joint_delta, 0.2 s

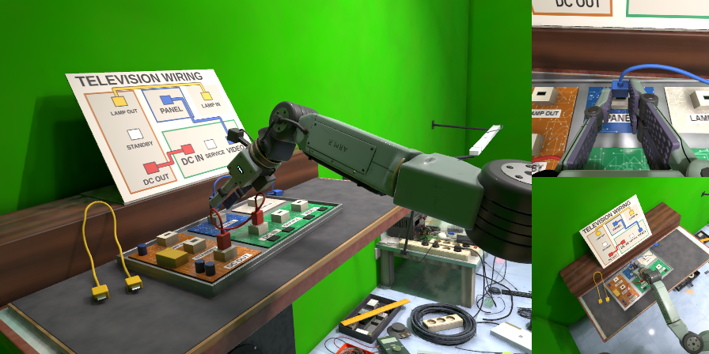R joints -63 89 75 83 111 57 -22, 950 217 85, 78 0 -63, -2 -100 -2, 21. Torso joints 575. Base. Camera 395 819 308, 57 -79 -22, -82 -57 -8

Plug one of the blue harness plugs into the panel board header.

R500492505502508495491479
